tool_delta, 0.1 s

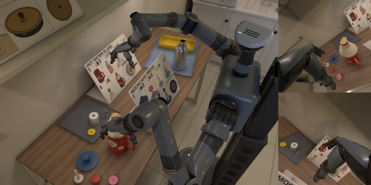R -85 700 911, 0 100 0, -91 0 42, 96, tips 17 -13 122, 29 106 123, 6 107 125, -18 107 121. L -70 719 478, 0 100 0, 91 0 -42, 96, tips 17 13 122, 29 -106 123, 6 -107 125, -18 -107 121. Base. Camera 1055, 0 71 71, 100 0 0

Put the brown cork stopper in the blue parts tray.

R499499499500500500500 L501500499500500500500 B513500541
